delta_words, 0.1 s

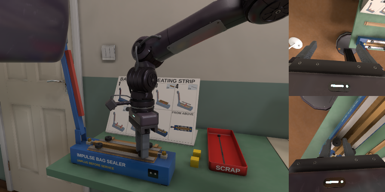R -7 254 494, 0 100 0, -36 0 93, 32. L -387 -60 804, 0 100 0, 94 0 -34, 110. Base. Camera 341, 0 18 98, 100 0 0

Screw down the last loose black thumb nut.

R right 1 down 1 tipaway 0 close 32 L right 0 B500500500
